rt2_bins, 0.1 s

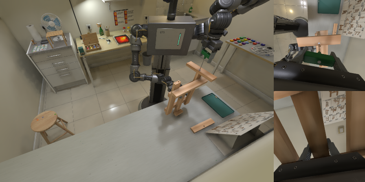R 480 116 251, 83 56 1, -56 83 0, 48. L 422 187 550, 0 1 -100, 95 30 1, 75. Base. Camera 1135 -186 975, -69 -6 -73, -7 100 -2

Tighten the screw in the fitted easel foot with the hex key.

0 128 128 128 128 128 128 167 127 128 128 128 128 166 104 128 128 128
